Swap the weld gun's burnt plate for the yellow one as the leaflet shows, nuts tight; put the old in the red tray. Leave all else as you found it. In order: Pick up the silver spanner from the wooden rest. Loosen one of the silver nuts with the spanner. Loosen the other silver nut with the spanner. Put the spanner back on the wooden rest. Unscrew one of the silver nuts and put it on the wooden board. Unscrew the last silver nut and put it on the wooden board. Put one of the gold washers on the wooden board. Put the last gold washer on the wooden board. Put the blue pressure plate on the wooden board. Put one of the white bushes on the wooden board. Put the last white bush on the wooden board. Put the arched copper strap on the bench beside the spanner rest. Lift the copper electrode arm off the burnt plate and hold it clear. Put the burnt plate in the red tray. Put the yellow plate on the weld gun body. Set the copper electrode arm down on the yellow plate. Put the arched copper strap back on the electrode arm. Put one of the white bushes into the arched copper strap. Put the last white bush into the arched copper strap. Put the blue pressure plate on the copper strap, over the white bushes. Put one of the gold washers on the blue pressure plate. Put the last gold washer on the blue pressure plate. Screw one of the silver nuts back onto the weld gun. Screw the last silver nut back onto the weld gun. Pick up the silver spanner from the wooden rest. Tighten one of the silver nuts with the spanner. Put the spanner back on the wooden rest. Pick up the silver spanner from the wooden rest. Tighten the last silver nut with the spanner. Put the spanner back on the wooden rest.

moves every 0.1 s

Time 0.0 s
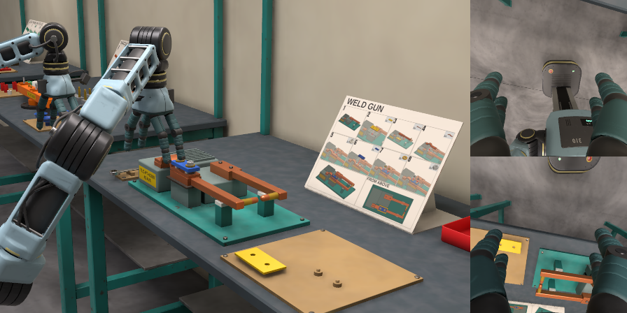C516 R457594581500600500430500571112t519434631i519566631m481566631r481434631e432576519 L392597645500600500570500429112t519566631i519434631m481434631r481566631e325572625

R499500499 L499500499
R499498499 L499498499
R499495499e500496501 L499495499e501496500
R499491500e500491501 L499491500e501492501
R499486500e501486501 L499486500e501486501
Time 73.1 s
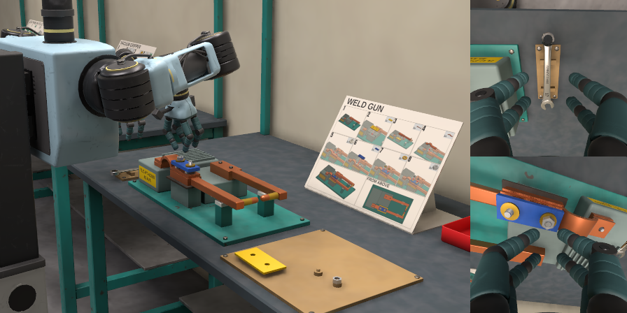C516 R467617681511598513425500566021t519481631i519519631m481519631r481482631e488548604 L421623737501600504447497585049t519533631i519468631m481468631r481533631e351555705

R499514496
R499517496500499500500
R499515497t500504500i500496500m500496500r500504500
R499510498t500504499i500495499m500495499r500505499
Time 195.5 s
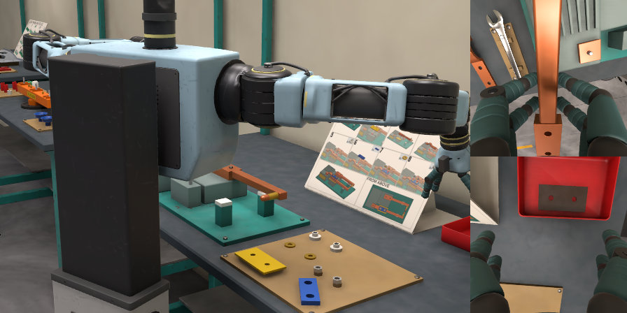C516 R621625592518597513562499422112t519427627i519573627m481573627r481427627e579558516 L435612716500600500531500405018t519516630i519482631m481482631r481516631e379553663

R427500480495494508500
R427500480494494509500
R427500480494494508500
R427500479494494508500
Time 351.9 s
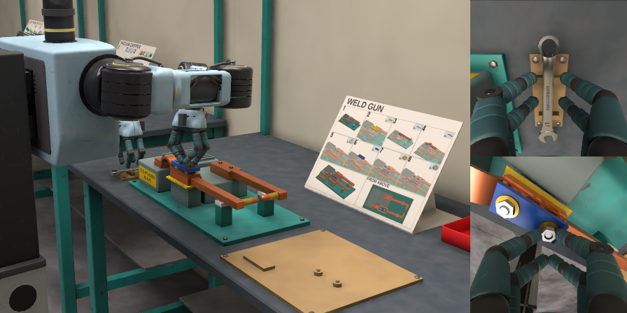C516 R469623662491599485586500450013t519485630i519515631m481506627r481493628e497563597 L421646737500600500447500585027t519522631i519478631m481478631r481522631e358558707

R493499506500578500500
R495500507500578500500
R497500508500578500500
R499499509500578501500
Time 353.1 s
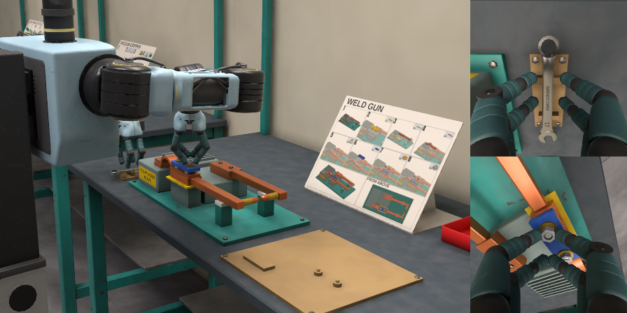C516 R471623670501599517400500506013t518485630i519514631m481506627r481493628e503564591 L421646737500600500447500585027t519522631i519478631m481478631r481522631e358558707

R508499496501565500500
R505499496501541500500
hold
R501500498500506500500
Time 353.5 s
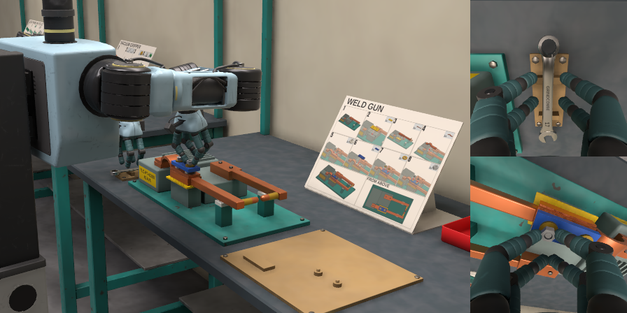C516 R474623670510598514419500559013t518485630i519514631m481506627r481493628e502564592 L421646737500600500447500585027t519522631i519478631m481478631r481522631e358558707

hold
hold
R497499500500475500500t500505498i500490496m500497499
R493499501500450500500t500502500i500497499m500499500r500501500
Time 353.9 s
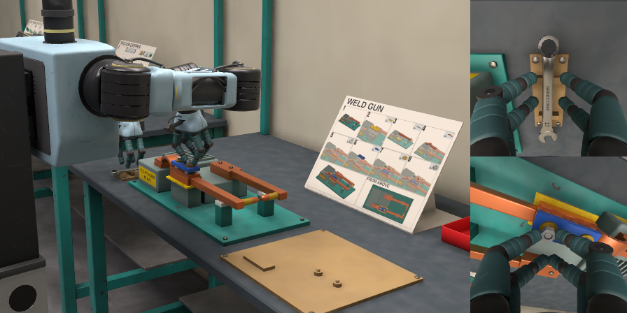C516 R474623670509599514417500556013t518485630i519514631m481506627r481493628e502564593 L421646737500600500447500585027t519522631i519478631m481478631r481522631e358558707

R491499501500431500500t500499500i500501500m500501500r500499500
R490499499501425500500t500497500i500503500m500503500r500497500
R490499497501423500500
R490500495501422500500
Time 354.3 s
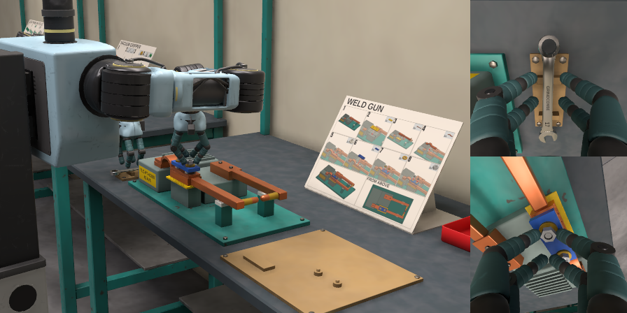C516 R470623670496599517402500478019t519482630i519517631m481508628r481491628e503564591 L421646737500600500447500585027t519522631i519478631m481478631r481522631e358558707

R491500493501422500500
R492500492501422500500
R494499490500422500500i500501501m500505502r500495502
R496499489500422500500i500501500m500507502r500493502
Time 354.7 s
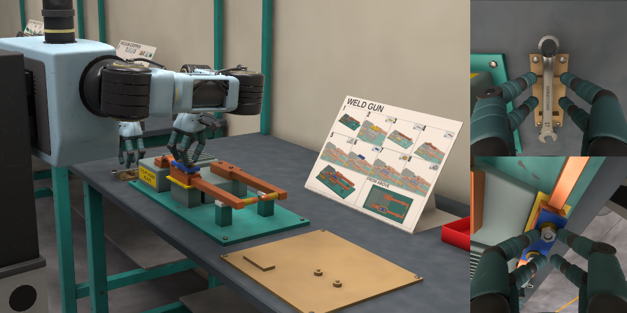C516 R467623668485599508456500410019t519482630i519517631m481510628r481489628e502565591 L421646737500600500447500585027t519522631i519478631m481478631r481522631e358558707

R498499488500421500500t500499501m500508503r500493503
R501499488501422500500i500501500
R503499489501422500500r500497501
R505499490500422500500
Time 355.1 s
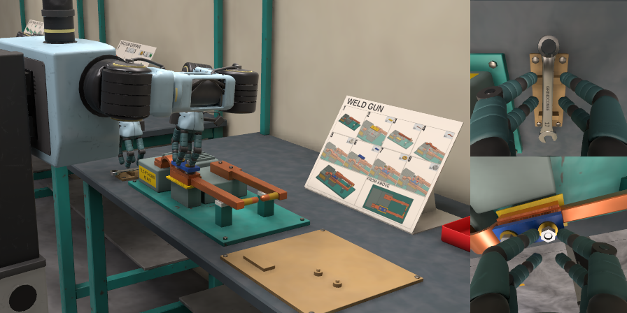C516 R467623664484599493542500409021t519481631i519518631m481517631r481483631e499565595 L421646737500600500447500585027t519522631i519478631m481478631r481522631e358558707

R507499491500422500500m500501500
R508499493500422500500m500501500r500499500
R509500495500422500500
R510500497500422500500
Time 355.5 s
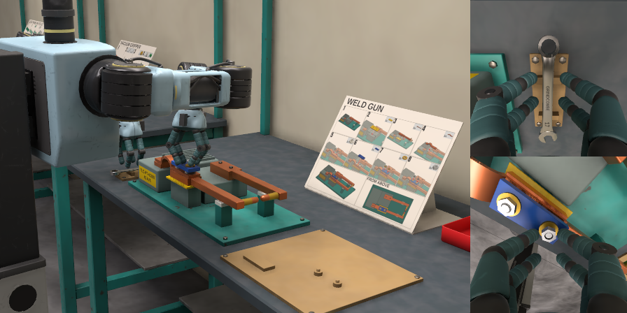C516 R470623662496599483597500476021t519481631i519519631m481518631r481482631e496563598 L421646737500600500447500585027t519522631i519478631m481478631r481522631e358558707

R510499499500422500500
R510499501500422500500
R509499503500422500500
R507499506500422500500t500504500i500496500m500496500r500504500
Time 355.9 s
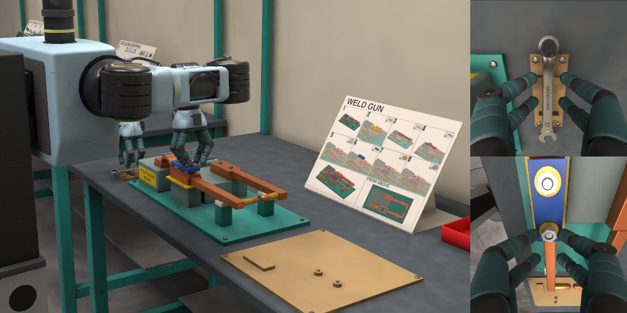C516 R474623663510599486579500561021t519481631i519519631m481518631r481481631e496561599 L421646737500600500447500585027t519522631i519478631m481478631r481522631e358558707

R505500507500422500500t500504499i500495499m500495499r500505499
R503500507500430500500t500504500i500496500m500497500r500504500
R501499502500472500500t500502499i500496499m500497499r500503499
R499499495500520500500t500505498i500491497m500493498r500507498
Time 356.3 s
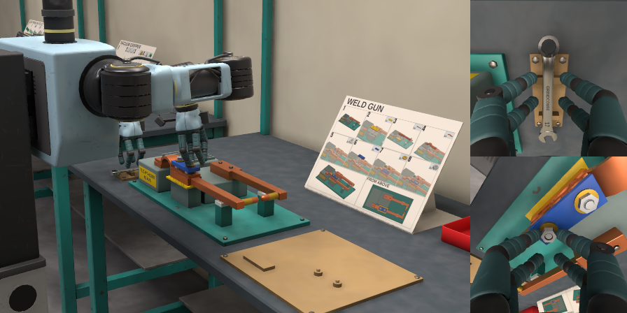C516 R475623665517599496518500598017t519484631i519517631m481515631r481485630e497559597 L421646737500600500447500585027t519522631i519478631m481478631r481522631e358558707

R497499491500556500500t500507497i500488495m500491496r500508496
R495500490500572500500t500505498i500490496m500494498r500506498
R493499491500576500500t500505498i500490496m500496498r500504498
R491499492500578500500t500506498i500489496m500497499r500503499
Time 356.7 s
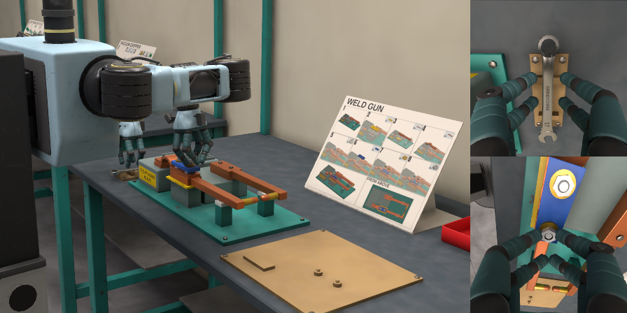C516 R474623663511599487576500565013t519486630i519515630m481507628r481492628e496560599 L421646737500600500447500585027t519522631i519478631m481478631r481522631e358558707

R490499494500578500500m500497499r500503499
R490500496500578500500t500507498i500488496m500496499r500504499
R490499499500578500500
R490499501499578500500
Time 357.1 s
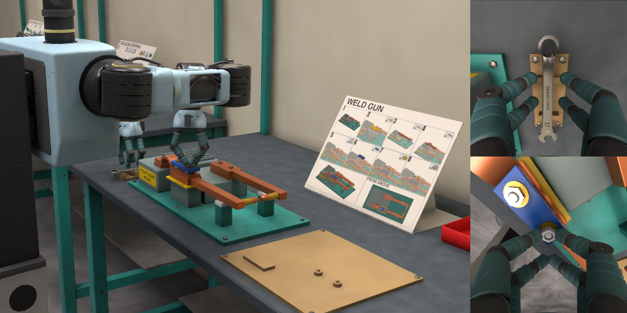C516 R470623662496599484598500481012t518486630i519514630m481507628r481493628e497563598 L421646737500600500447500585027t519522631i519478631m481478631r481522631e358558707

R491499503499578500500
R492500505500578500500t500506498i500490496m500498499r500501499
R494500506500578500500t500505499i500491497m500499500
R495500507500578500500t500504499i500492497m500501500r500499500
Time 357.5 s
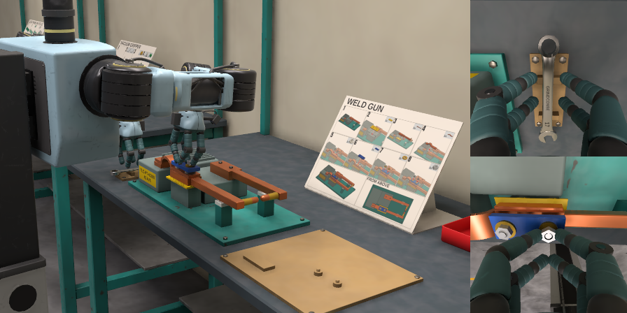C516 R467623664485599492547500412012t518486630i519514631m481507628r481493628e499565595 L421646737500600500447500585027t519522631i519478631m481478631r481522631e358558707

R498499508500578501500i500493498
R500499508500578501500t500504499i500494498m500502501r500498501
R502500508500578501500i500495498m500502501
R504500507500578501500t500503499
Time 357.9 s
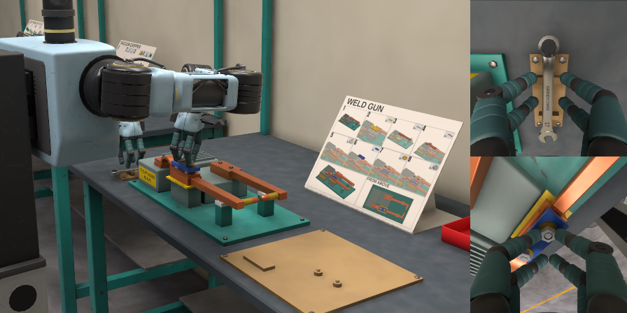C516 R467623668484599507461500408013t518485631i519514631m481508629r481491628e502565592 L421646737500600500447500585027t519522631i519478631m481478631r481522631e358558707

R506500506500578500500r500498501
R508499505500578500500i500496499m500502501
R509499502500578500500m500501500
R510499500500578501500t500504499
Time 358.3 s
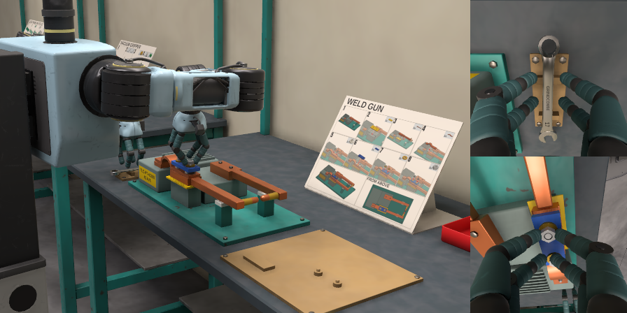C516 R470623670496599516404500473013t518485631i519515631m481510629r481490629e503563591 L421646737500600500447500585027t519522631i519478631m481478631r481522631e358558707

R510499498501578501500e495503506
R509500496500574500500e494504506
R506500496500553500500e494502507
R503500497500529500500e496500505
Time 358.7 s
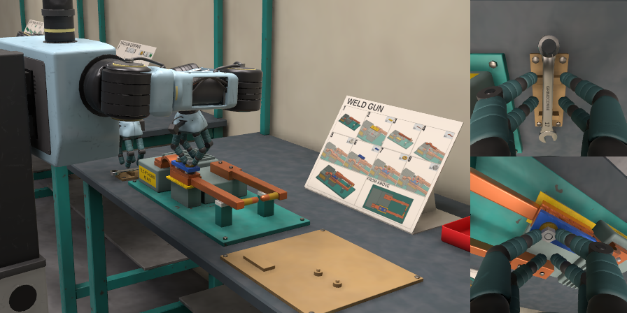C516 R473623670509599515415500552013t518485631i519515631m481510629r481490629e502564592 L421646737500600500447500585027t519522631i519478631m481478631r481522631e358558707

Rt501503499m500501500
Rt501502499r500499500
hold
hold
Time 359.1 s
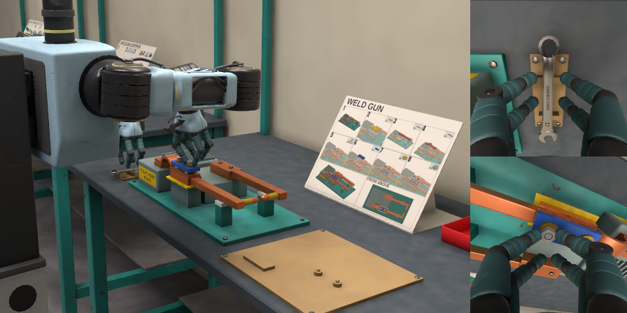C516 R474623669510599514420500560014t519485631i519515631m481511629r481489629e501563593 L421646737500600500447500585027t519522631i519478631m481478631r481522631e358558707

R497499500501476500500t500501499i500498499
R494499501501451500500t500501500i500501500r500501500
R491499501501431500500t500498500i500502500m500502500r500498500
R490499499500425500500t500497500i500503500m500503500r500497500
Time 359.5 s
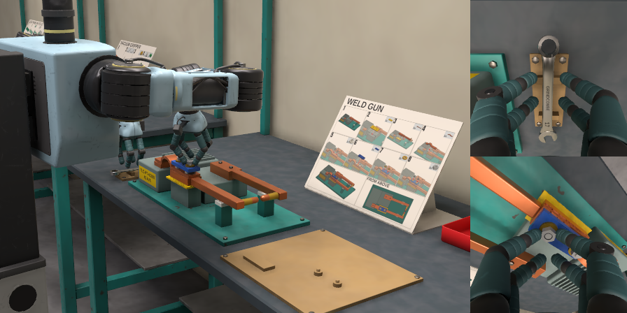C516 R472623670503599517402500522016t519484631i519516631m481511629r481489629e503564591 L421646737500600500447500585027t519522631i519478631m481478631r481522631e358558707

R489499497501423500500
R490500496501422500500
R491500493501422500500
R493500491501422500500m500503501r500497501
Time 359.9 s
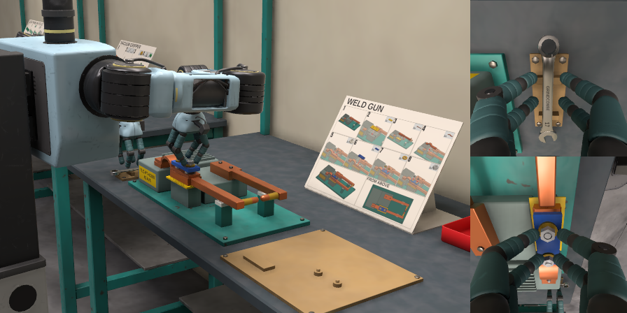C516 R468623669489598513422500438020t519481631i519518631m481514629r481486629e503565591 L421646737500600500447500585027t519522631i519478631m481478631r481522631e358558707

R495499490501422500500m500504501r500496501
R496499489501422500500
R498499488501422500500m500503501r500497501
R500499488500422500500
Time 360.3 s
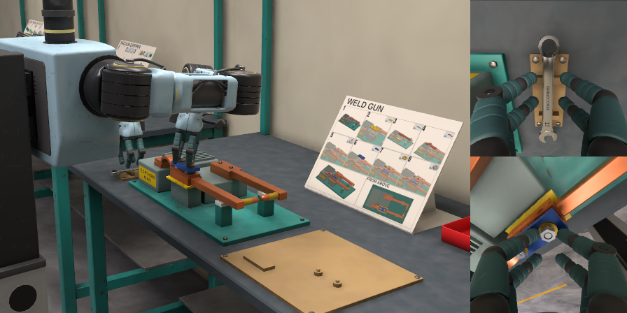C516 R467623666482598500499500400021t519481631i519518631m481517630r481483630e501565593 L421646737500600500447500585027t519522631i519478631m481478631r481522631e358558707

R503499489500422500500i500501500
R505499490500422500500
R507500491501422500500
R508500493501422500500
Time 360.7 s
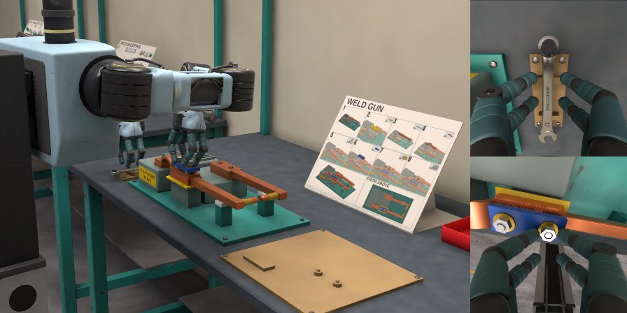C516 R468623663489598487577500437021t519481631i519519631m481518631r481482631e498564597 L421646737500600500447500585027t519522631i519478631m481478631r481522631e358558707

R509500495501422499500
R510499497500422499500
R510499499500422499500
R510499501500422500500
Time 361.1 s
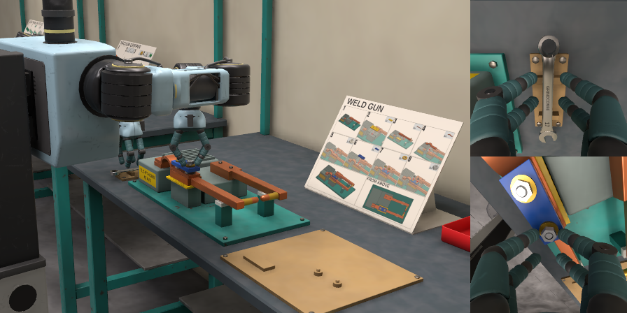C516 R472623662504599483598500521021t519481631i519519631m481518631r481482631e496562599 L421646737500600500447500585027t519522631i519478631m481478631r481522631e358558707

R509499504500422500500
R508499506500422500500t500504500i500496500m500496500r500504500
R505499507500422499500t500502500i500496499m500496499r500504499
R503499507500430499500t500503500i500496500m500497500r500503500
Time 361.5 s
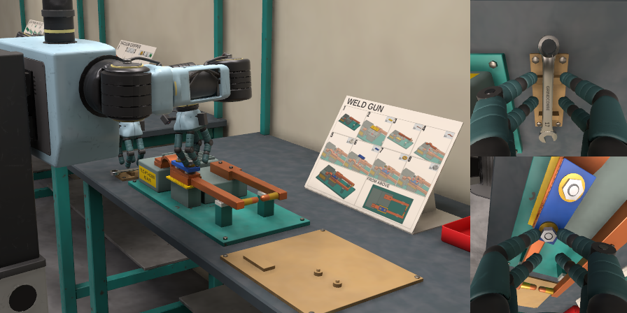C516 R475623664515599492545500589018t519483631i519517631m481516631r481484631e497559598 L421646737500600500447500585027t519522631i519478631m481478631r481522631e358558707

R501499502500472500500i500496499m500498499r500503499
R499500495500520500500t500505498i500492497m500494497r500507497
R497500491500556501500t500507497i500488495m500490496r500511496
R495500490500572500500
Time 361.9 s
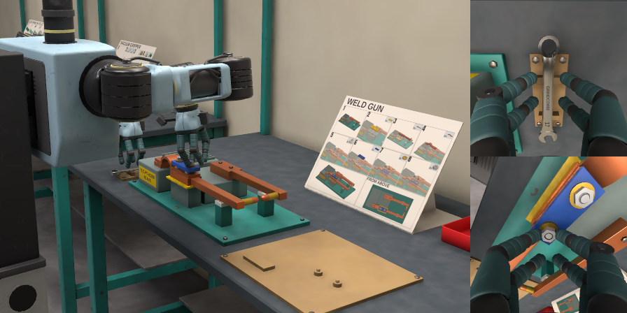C516 R475623664515599493542500591014t519485630i519515630m481511628r481490628e497559598 L421646737500600500447500585027t519522631i519478631m481478631r481522631e358558707

R493499491500577500500t500507498i500488496m500493498r500507498
R491499492500578500500
R490499494500578500500
R490499496500578500500
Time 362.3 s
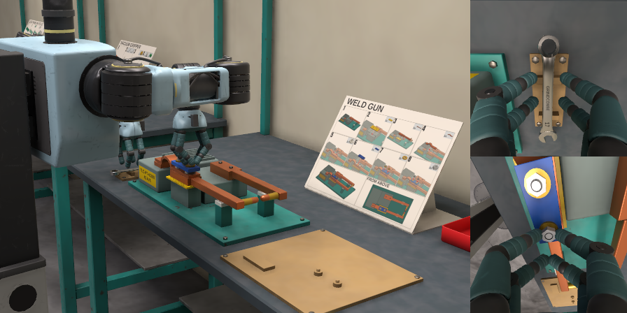C516 R472623662504599484597500525013t519486630i519515630m481507627r481494628e496562599 L421646737500600500447500585027t519522631i519478631m481478631r481522631e358558707

R490499499500578500500
R490499501500578500500t500506498i500489496m500498499r500502499
R491499503500578501500t500505498i500490497m500499500r500501500
R492499505500578501500i500491497
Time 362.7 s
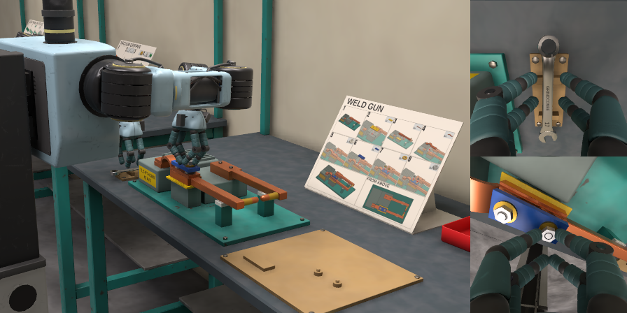C516 R469623663490599487580500440013t519485630i519515631m481507628r481494628e498564597 L421646737500600500447500585027t519522631i519478631m481478631r481522631e358558707

R494499506500578501500i500491497r500501500
R495499507500578500500i500492497m500499500r500500499
R498499508500578500500t500505499
R500499508500577501500i500493497m500499500
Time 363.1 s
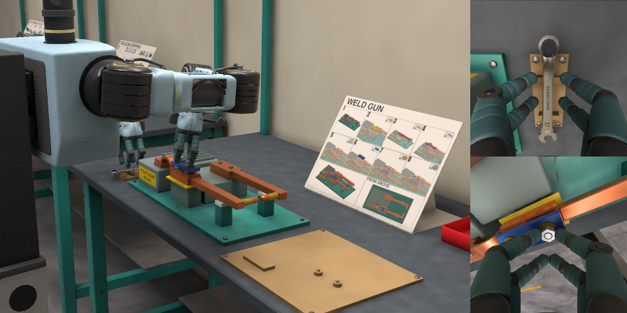C516 R467623666483599500504500400013t519485630i519514631m481507628r481493628e501565593 L421646737500600500447500585027t519522631i519478631m481478631r481522631e358558707

R502499508500578501500t500505498i500492497r500501500
R504499507500578501500
R506499506500578501500i500493497m500501500r500500501
R508499505500578501500
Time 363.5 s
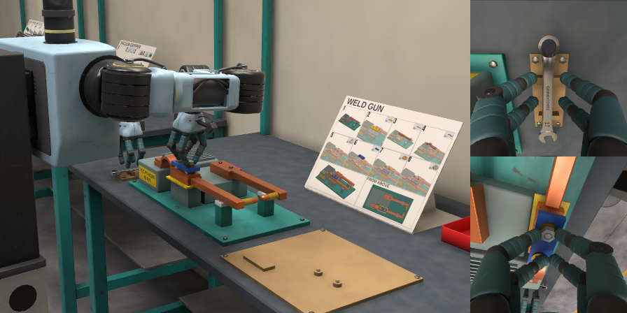C516 R468623669489598513425500434013t519485630i519514631m481507628r481492628e503564591 L421646737500600500447500585027t519522631i519478631m481478631r481522631e358558707

R509499502500578500500t500506498i500492497m500499499r500502499
R510499500500578500500t500507498i500491497m500497499r500503499
R510499498500578500500i500489496m500496498r500504498
R509499496500574500500
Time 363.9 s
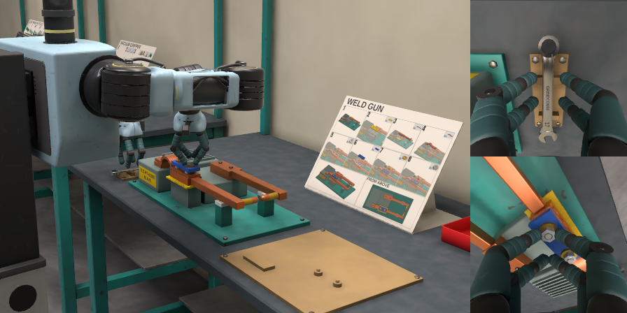C516 R472624670503599517401500517013t519485630i519514631m481507628r481493628e503563591 L421646737500600500447500585027t519522631i519478631m481478631r481522631e358558707

R506499496501553500500t500505498i500492497m500499500r500501500
R503499497501530500500t500504499i500494498m500501501r500499501
hold
R500499498500503500500
